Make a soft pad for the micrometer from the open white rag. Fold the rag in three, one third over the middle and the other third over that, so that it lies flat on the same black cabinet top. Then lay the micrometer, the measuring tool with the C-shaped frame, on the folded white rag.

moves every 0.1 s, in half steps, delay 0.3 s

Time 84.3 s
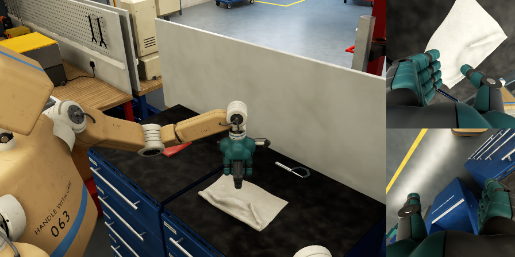C531 R547705354500600499507501600156t500404681i543593684m514593684r486593684l457593684e468668349 L530725534500600499494499400051t500540680i543464683m514464683r486464683l457464683e449681537

L493498508501464498500
L492498509500464500500
L493498508500466500500
L493498508500466500500
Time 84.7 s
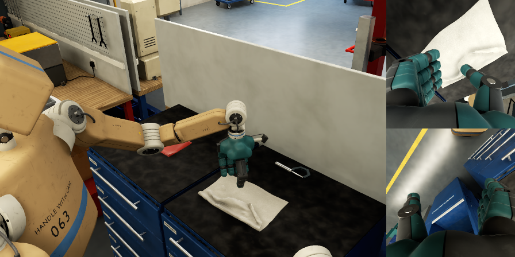C531 R547705354500600499507501600156t500404681i543593684m514593684r486593684l457593684e468668349 L529726535500600499521499402051t500540680i543464683m514464683r486464683l457464683e448681538

L493498508500466500500
L493498508500464500500
L494498506500464500500
L494498506500466500500
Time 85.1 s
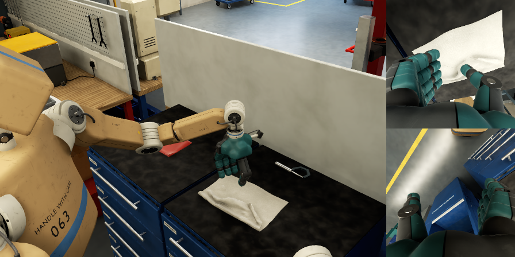C531 R547705354500600499507501600156t500404681i543593684m514593684r486593684l457593684e468668349 L528726538500600500546500411051t500540680i543464683m514464683r486464683l457464683e447681539

L493498508501466498500
L493498508501466498500
L493498508500464500500
L491498507500464500500
